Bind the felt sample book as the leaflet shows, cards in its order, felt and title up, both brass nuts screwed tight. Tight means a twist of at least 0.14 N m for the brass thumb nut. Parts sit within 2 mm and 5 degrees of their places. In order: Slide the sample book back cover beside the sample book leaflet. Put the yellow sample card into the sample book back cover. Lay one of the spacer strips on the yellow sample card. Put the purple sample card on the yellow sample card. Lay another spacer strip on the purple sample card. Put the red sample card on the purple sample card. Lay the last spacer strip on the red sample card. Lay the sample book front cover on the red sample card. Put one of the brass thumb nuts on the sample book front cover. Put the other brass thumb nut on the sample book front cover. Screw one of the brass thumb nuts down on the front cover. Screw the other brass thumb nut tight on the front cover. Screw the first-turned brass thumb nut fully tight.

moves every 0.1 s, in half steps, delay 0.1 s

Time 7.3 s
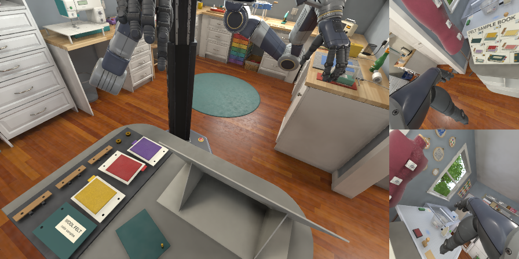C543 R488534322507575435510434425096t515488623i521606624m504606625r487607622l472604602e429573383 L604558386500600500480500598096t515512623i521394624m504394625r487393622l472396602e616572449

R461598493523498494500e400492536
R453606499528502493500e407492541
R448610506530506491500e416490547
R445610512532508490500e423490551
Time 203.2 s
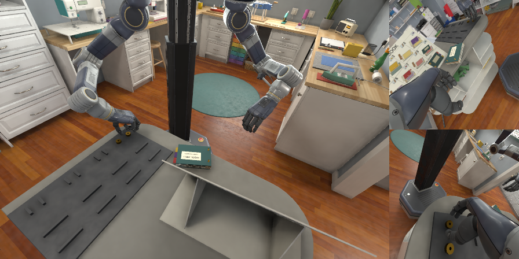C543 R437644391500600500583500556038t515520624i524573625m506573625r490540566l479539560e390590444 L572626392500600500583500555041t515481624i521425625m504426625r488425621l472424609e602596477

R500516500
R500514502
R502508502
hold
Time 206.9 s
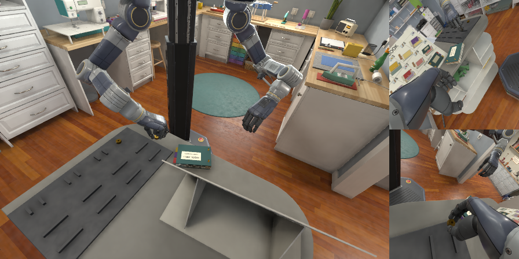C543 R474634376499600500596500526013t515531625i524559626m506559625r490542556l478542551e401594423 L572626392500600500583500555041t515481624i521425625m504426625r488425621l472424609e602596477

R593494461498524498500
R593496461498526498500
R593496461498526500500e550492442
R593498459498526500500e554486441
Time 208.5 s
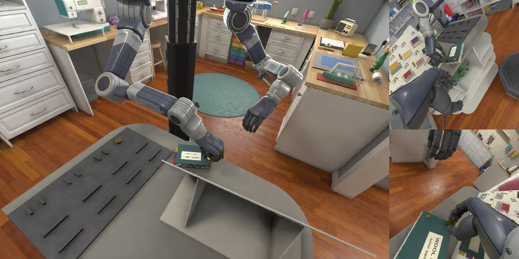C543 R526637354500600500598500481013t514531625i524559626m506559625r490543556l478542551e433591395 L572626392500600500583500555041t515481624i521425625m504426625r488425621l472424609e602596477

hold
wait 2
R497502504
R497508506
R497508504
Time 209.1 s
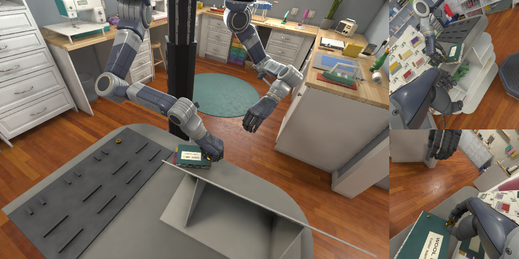C543 R526638354500600499598500481013t514531625i524559626m506559625r490543556l478542551e432592395 L572626392500600500583500555041t515481624i521425625m504426625r488425621l472424609e602596477

R498508502
R498508502
R497508504
hold
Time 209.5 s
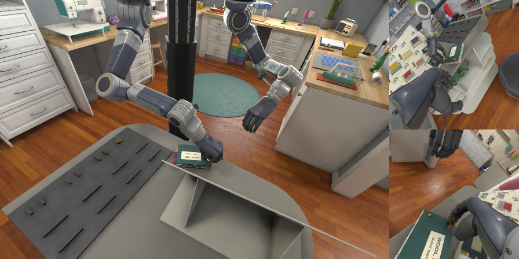C543 R526640354500600500598500481013t514531625i524559626m506559625r490543556l478542551e432592396 L572626392500600500583500555041t515481624i521425625m504426625r488425621l472424609e602596477

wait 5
R498498502
hold
Rt503517495
R498498502
hold
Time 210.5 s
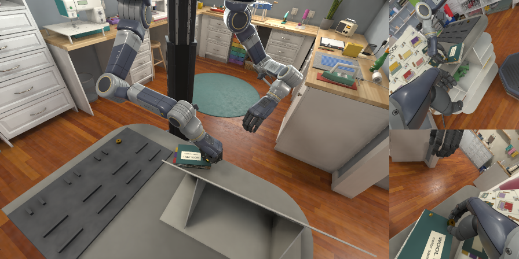C543 R525640354500600499598500481013t515531625i524559626m506559625r490543556l478542551e432593396 L572626392500600500583500555041t515481624i521425625m504426625r488425621l472424609e602596477

R498500502
R498502502
R498504502
R498502502500504500500
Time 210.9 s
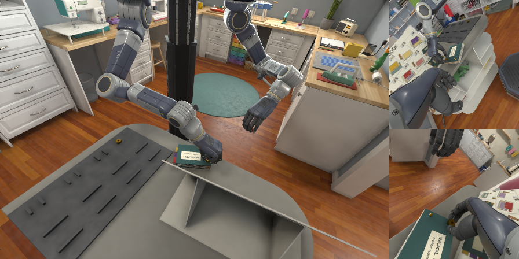C543 R525641354500600499598500481013t515531625i524559626m506559625r490543556l478542551e432593396 L572626392500600500583500555041t515481624i521425625m504426625r488425621l472424609e602596477

R497502504500528500500
R498502502500554500500
R498502502500568500500
R498502502500574500500
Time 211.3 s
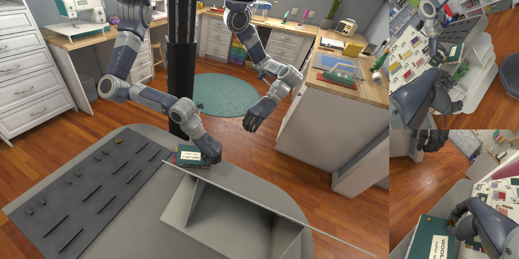C543 R525641354500600500590500455013t515531625i524559625m506559625r490543556l478542551e432596399 L572626392500600500583500555041t515481624i521425625m504426625r488425621l472424609e602596477

R500502502500576500500e530528526
R498502502500572500500e533520518
R498502502500546500500
hold
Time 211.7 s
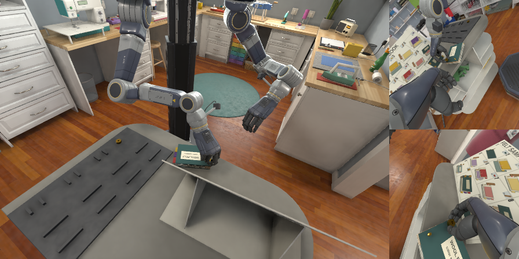C543 R525641355500600500554500416013t514531625i524559625m506559625r490543556l478542551e438602405 L572626392500600500583500555041t515481624i521425625m504426625r488425621l472424609e602596477

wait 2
Rt501509498i499495499m500495498
R498500502t499500500i500499500m500499500
Rt500499500i500502500m500502500
Rt500498500i500503500m500503500
Rt501497500i500504500m500504500
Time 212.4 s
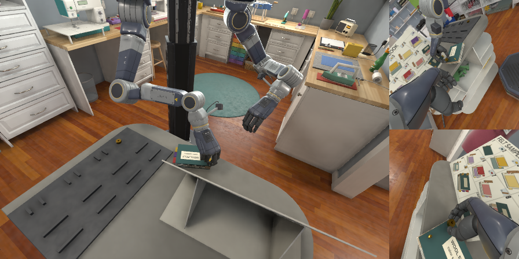C543 R525641354500600500553500415017t514528625i524561626m506561625r490543556l478542551e438602405 L572626392500600500583500555041t515481624i521425625m504426625r488425621l472424609e602596477

Rt501493500i500509500m500509500r500499502l500499501
Rt501491500i500512500m500512500r500498504l501497503
Rt500494500m500509500r500499503l500499504
Ri500505500r500499506l500499503
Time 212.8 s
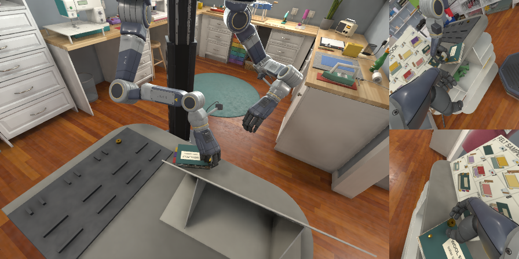C543 R525641355500600500553500415035t515521625i524571626m506571625r490541559l478540553e438602405 L572626392500600500583500555041t515481624i521425625m504426625r488425621l472424609e602596477

Rl501499505
Rr500499505
Rr500500502l501500504
Rr500500502l500500502
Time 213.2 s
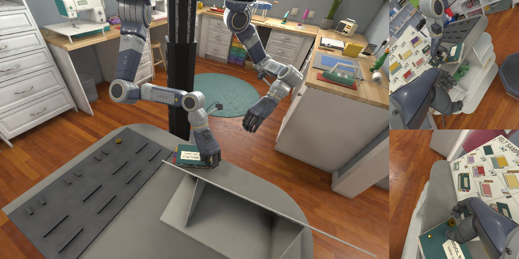C543 R525641355500600500553500415039t515520625i524574626m506573625r490540565l479539559e438602405 L572626392500600500583500555041t515481624i521425625m504426625r488425621l472424609e602596477

hold
R500492502
R500484502
R500472502
R498458502
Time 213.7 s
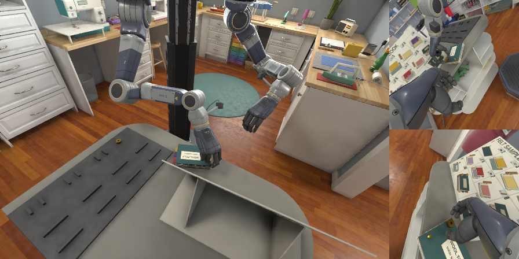C543 R525638355500600500553500415039t515520625i524574626m506573625r490540566l479539560e439601404 L572626392500600500583500555041t515481624i521425625m504426625r488425621l472424609e602596477

R489460504500498500500
R476478508500492500500
R457496512500482500500
R440504517500474500500
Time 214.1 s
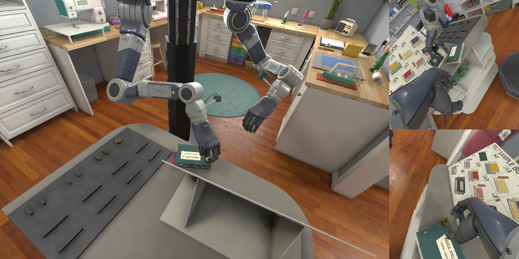C543 R522633356500600500557500418039t515520625i524574626m506573625r490540566l479539560e437601404 L573626392500600500583500555041t515481624i521425625m504426625r488425621l472424609e602596477

R429504521500470500500e437510543
R423504522500466500500
R418504523502464500500
R414504523502464500500
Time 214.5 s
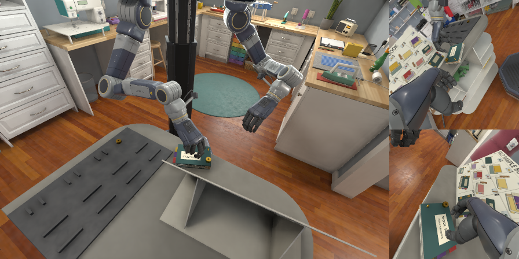C543 R504634360500600500577500436039t515520625i524574626m506573625r490540566l479539560e421604417 L572626392500600500583500555041t515481624i521425625m504426625r488425621l472424609e602596477

R412504522500464500500
R412504524500464500500e442484540
R414504524502464500500
R414502524502462502500
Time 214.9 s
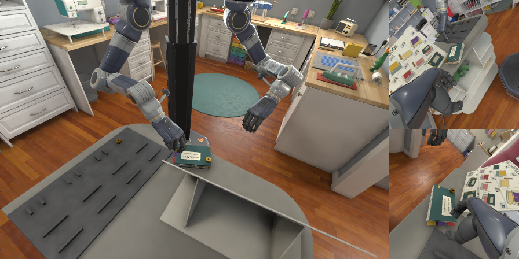C543 R488634364500600499590499455039t515520625i524574626m506573625r490540566l479539560e411603425 L572626392500600500583500555041t515481624i521425625m504426625r488425621l472424609e602596477

R414502523502462502500
R414502524502464500500
R412504526502464500500
R410506526502464502500
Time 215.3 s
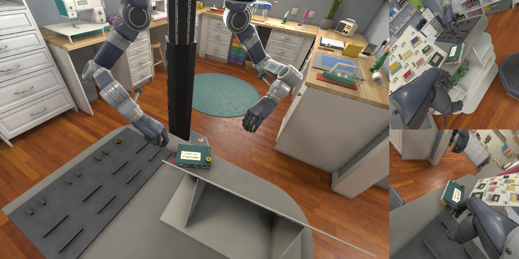C543 R467635370501600499599499485039t515520625i524574626m506573625r490540566l479539560e399597434 L572626392500600500583500555041t515481624i521425625m504426625r488425621l472424609e602596477

R412506524502464502500
R414506523502464500500
R414506523502462500500
R414504524502462502500e471468503
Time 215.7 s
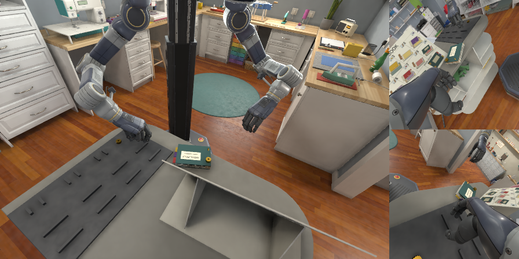C543 R449636375501600499599499512039t515520625i524574626m506573625r490540566l479539560e394592438 L572626392500600500583500555041t515481624i521425625m504426625r488425621l472424609e602596477

R418504525502464502500e471468503
R420506524502466500500e477472502
R433514520500472500500e486482499
R457526512500482502500
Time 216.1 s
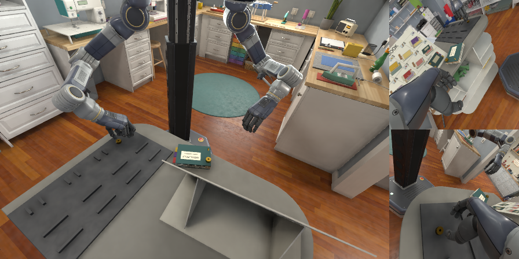C543 R433638379501600500594500534039t515520625i524574626m506573625r490540566l479539560e389587439 L572626392500600500583500555041t515481624i521425625m504426625r488425621l472424609e602596477

R478526508500490502500
R493516503
R500506500
R502502500
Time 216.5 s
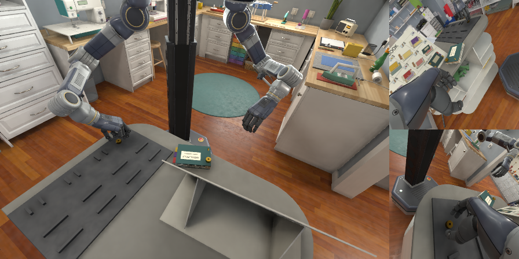C543 R429642380500600500591500541039t515520625i524574626m506573625r490540566l479539560e389587440 L572626392500600500583500555041t515481624i521425625m504426625r488425621l472424609e602596477

hold
R502500502
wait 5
R502500500
hold
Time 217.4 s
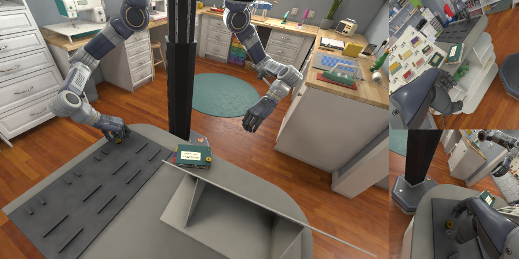C543 R430643380500600500591500540039t515520625i524574626m506573625r490540566l479539560e389587439 L572626392500600500583500555041t515481624i521425625m504426625r488425621l472424609e602596477

hold
hold
R502502500
R502508498
R502514498
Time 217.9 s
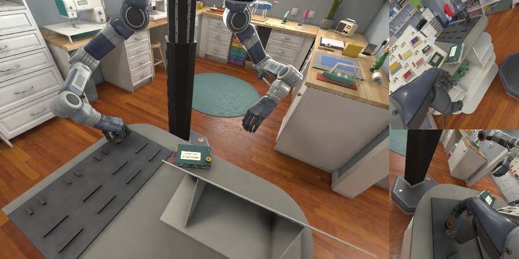C543 R430643380500600500591500540039t515520625i524574626m506573625r490540566l479539560e389587439 L572626392500600500583500555041t515481624i521425625m504426625r488425621l472424609e602596477

R502516500
R502514502
R500510502
hold
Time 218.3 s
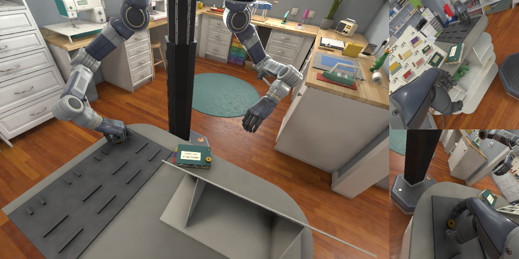C543 R430646379500600500592500540039t515520625i524574626m506573625r490540566l479539560e390589439 L572626392500600500583500555041t515481624i521425625m504426625r488425621l472424609e602596477

hold
Rt500501499i500499499
hold
Rt500506500i500494500m500496500
Rt500512500i500489500m500488500
Ri500489500
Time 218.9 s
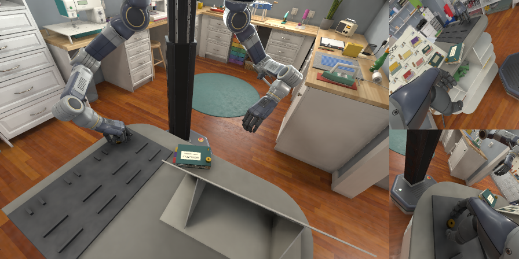C543 R430646379500600499592500540031t515522625i524568625m506569626r490540566l479539560e390589439 L572626392500600500583500555041t515481624i521425625m504426625r488425621l472424609e602596477

Rt500513500i500489500m500488500
Rt500506500i500495500m500495500
Rt500507499m500496500
Rt501508497i499497498m500498498r500500499
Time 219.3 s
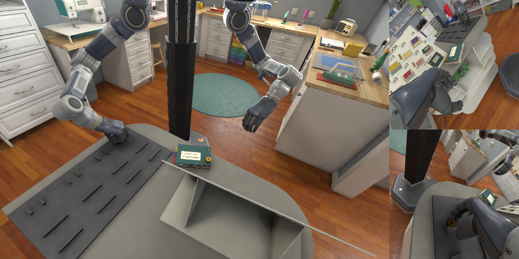C543 R430646379499600499592501540016t515528626i524560626m506559626r490540566l479539560e390588439 L572626392500600500583500555041t515481624i521425625m504426625r488425621l472424609e602596477

Rt502515495i498494498m500495497r500500497l500500498
Rt502520493i498492497m499493496l501500497
Rt502519494r500500497
R502498502i498491497r500500497l501501497
R502492502m500493497r500500497
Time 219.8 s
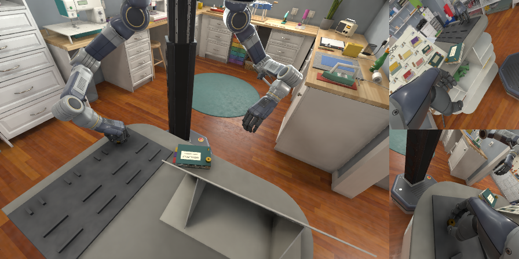C543 R430646379500600499592501540013t515531624i524560625m505558625r490540563l479539557e390589439 L572626392500600500583500555041t515481624i521425625m504426625r488425621l472424609e602596477

R502482502r500500497l500500498
R500474502r500500497l500500498
R500474502
R500478502r500501497l500501498
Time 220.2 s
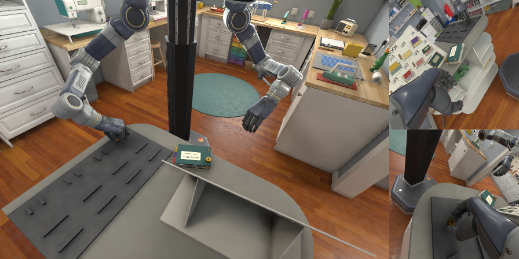C543 R430643379500600499591501540013t515531624i523560625m506558625r490540559l479539554e389587439 L572626392500600500583500555041t515481624i521425625m504426625r488425621l472424609e603596477

R500486502
hold
Rt501517495r499501499l500501499
hold
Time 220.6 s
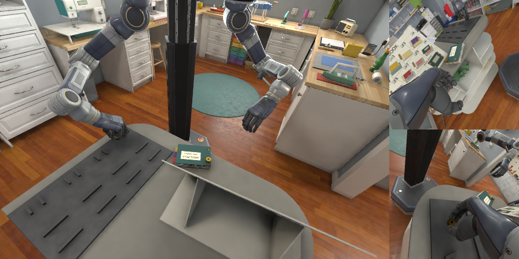C543 R430640379500600499591500540013t515531624i523560625m506558625r490541557l479540552e389587439 L572626392500600500583500555041t515481624i521425625m504426625r488425621l472424609e602596477

R502498500
R514496499500502500500r500502499l500501499e499496494
R533492498500506500500e501500492
R560486495500512500500
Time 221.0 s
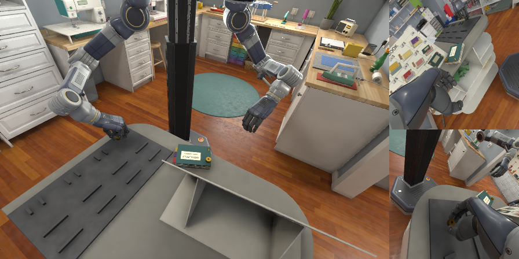C543 R432640379500600500592500539013t514531624i523560625m506558625r490543556l478542551e389587438 L572626392500600500583500555041t515481624i521425625m504426625r488425621l472424609e602596477

R583482491500518500500
R599478492500520500500
R605478493500522500500e521518473
R603482491500522498500e524516470
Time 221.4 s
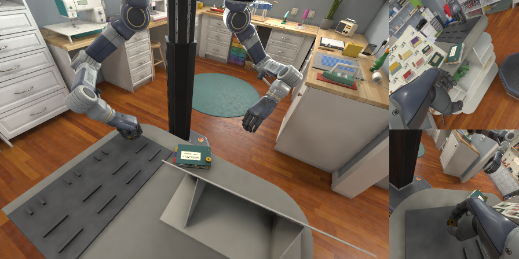C543 R448637377499600500596501529013t514531624i523560625m506558625r490543556l478542551e392590435 L572626392500600500583500555041t515481624i521425625m504426625r488425621l472424609e602596477

R600486488498522498500e527516466
R600488488498522500500
R601490491498522500500
R603494493498522500500
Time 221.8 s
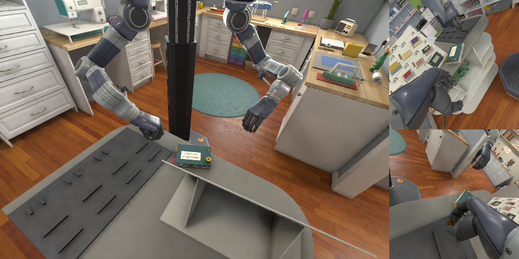C543 R473633375499600500599501511013t514531624i523560625m506558625r490543556l478542551e400594425 L572626392500600500583500555041t515481624i521425625m504426625r488425621l472424609e602596477

R605496493500522498500
R606498489500522498500
R605500485498522500500e554504443
R606502487498522500500e557500444
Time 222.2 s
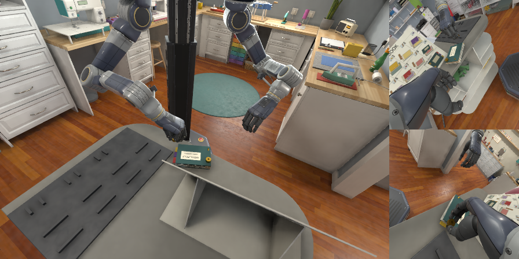C543 R496633372500600501600500494013t514531624i523560625m506558625r490543556l478542551e411597414 L572626392500600500583500555041t515481624i521425625m504426625r488425621l472424609e602596477

R604502489498522500500e563500447
R600500490498522500500
R592500489498520500500
R565510492498516500500
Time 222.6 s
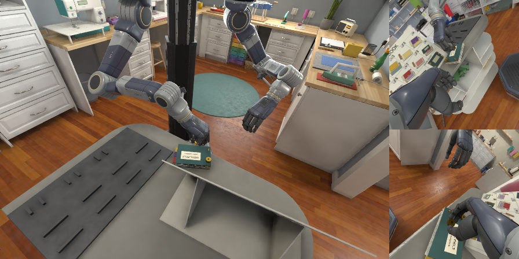C543 R519633370499600501598501478013t514531624i523560625m506558625r490543556l478542551e426596403 L572626392500600500583500555041t515481624i521425625m504426625r488425621l472424609e602596477

R536520495498510500500
R513518498
R500510500
R496506501
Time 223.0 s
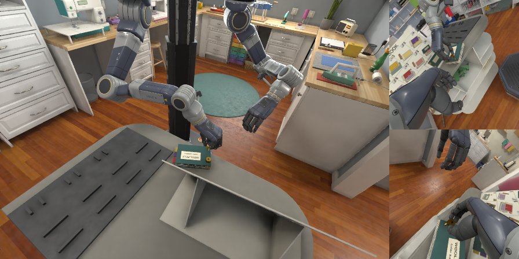C543 R526636369499600500596501473013t514531624i523560625m506558625r490543556l478542551e430597402 L572626392500600500583500555041t515481624i521425625m504426625r488425621l472424609e602596477

hold
hold
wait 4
R496498501
Rt501516495i499490497m500494498
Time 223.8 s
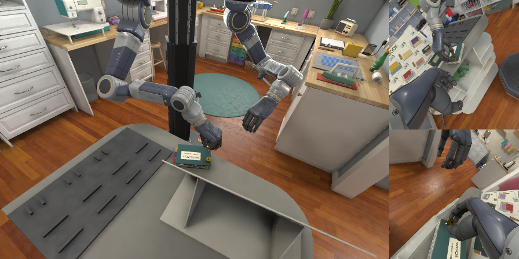C543 R526637369500600500596500473013t514531624i523560625m506558625r490543556l478542551e429598402 L572626392500600500583500555041t515481624i521425625m504426625r488425621l472424609e602596477

R498500502
hold
hold
R500502502
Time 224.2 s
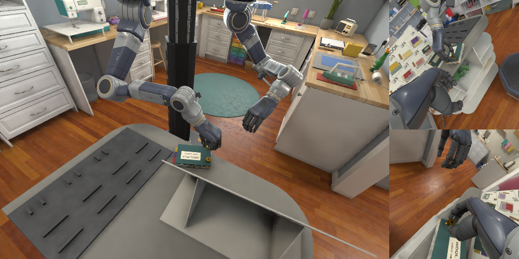C543 R526637369500600500596500473013t513531624i524559625m506559625r490543556l478542551e429598402 L572626392500600500583500555041t515481624i521425625m504426625r488425621l472424609e602596477

R501508504
R501510504
R500510502
R500508502
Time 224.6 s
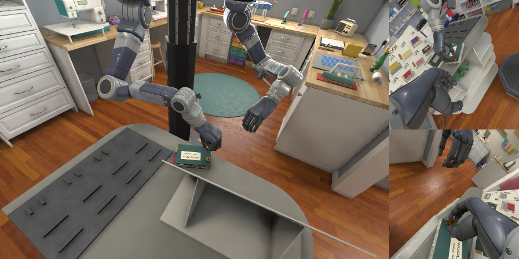C543 R526639369499600500596501473013t513531624i524559625m506559625r490543556l478542551e430598403 L572626392500600500583500555041t515481624i521425625m504426625r488425621l472424609e602596477

R498506502
R498504502
Rt503516495m500492496
hold
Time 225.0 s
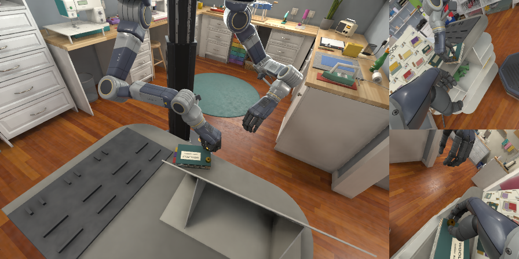C543 R526640369500600500596500473013t513531624i524559625m506559625r490543556l478542551e430599404 L572626392500600500583500555041t515481624i521425625m504426625r488425621l472424609e602596477

hold
R498502502
R498504502
hold
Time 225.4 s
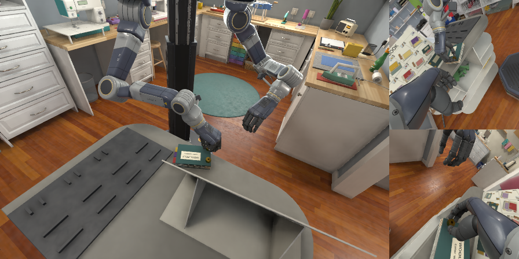C543 R526641369500600500596500473013t514531624i524559625m506559625r490543556l478542551e430599404 L572626392500600500583500555041t515481624i521425625m504426625r488425621l472424609e602596477

R498502502500508500500
R498502502500542500500
R498502502500578500500
R498502502500600500500t504516495i497490496m499493497e541542551
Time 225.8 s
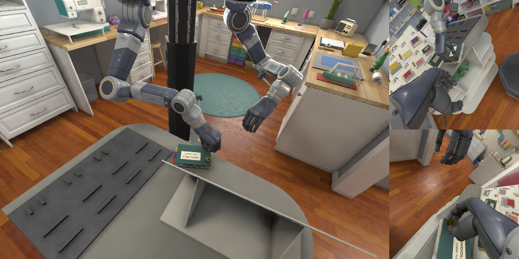C543 R526641369500600500588500453013t514531624i524559625m506559625r490543556l478542551e432604410 L572626392500600500583500555041t515481624i521425625m504426625r488425621l472424609e602596477

R498502502500606500500e555530535
R498502500498574500500e544516516
R498502500498530500500
Rt503517495m500495498
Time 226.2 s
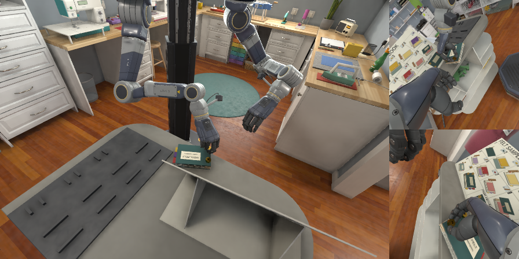C543 R526641369500600500546500411013t514530624i523559625m505558624r490543556l478542551e440608414 L573626392500600500583500555041t515481624i521425625m504426625r488425621l472424609e602596477

R498500502500502500500
hold
hold
Rt502510498i499495498m500497499
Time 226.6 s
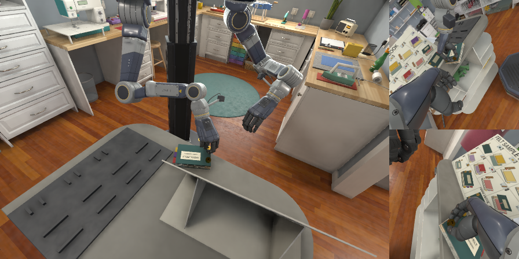C543 R526641369500600500545500411015t514529625i524560625m506558625r490543556l478542551e440608414 L572626392500600500583500555041t515481624i521425625m504426625r488425621l472424609e602596477

Rt500501500i500499500m500499500
Rt500499500i500501500m500501500
Rt500498500i500503500m500503500
Rt500497500i500504500m500504500
Rt500493500i500508500m500509500r500499502l500499501
Rt501490499i500512500m500513500r500498504l500498504
Rt501493499r500496505l501497504
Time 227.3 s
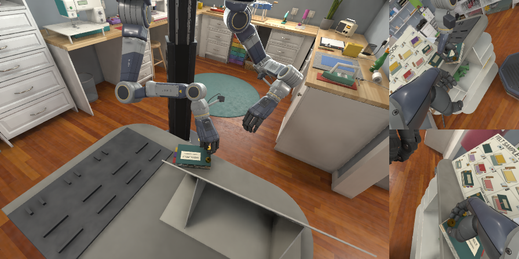C543 R526641369500600500545500411027t514524625i524566625m506565625r490543557l478541551e440608415 L572626392500600500583500555041t515481624i521425625m504426625r488425621l472424609e602596477

Rt501497500m501506500r500498506l501499505
Rr500500504
Rr500501503l500500503
Rr500500502
